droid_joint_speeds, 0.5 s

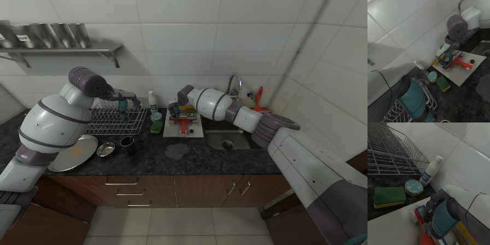R joints 89 18 -77 69 58 -53 18, 888 62 75, 0 -1 -100, 83 56 -1, 28, tips 20 34 153, 35 83 155, 9 82 154. L joints 56 45 -20 117 50 -92 21, 688 272 245, 0 0 -100, -97 26 0, 86, tips 21 -5 153, 30 -111 155, 6 -112 154. Torso joints 508. Base. Head 0 42. Camera 180 0 644, 74 0 -67, 0 -100 0

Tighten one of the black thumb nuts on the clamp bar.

[-0.01, -0.08, 0.13, -0.29, 0.65, -0.07, -1.24, 0.83, 0.001, 0.008, 0.002, 0.000, -0.012, 0.000, 0.000, -0.006, 0.002, 0.00, 0.00, 0.00, 0.00, 0.00, 0.00, 0.00, 0.27, 0.000, 0.000, 0.000, 0.000, 0.000, 0.000, 0.000, 0.000, 0.000, 0.000, 0.000, 0.000, 0.000, 0.00, 0.00]
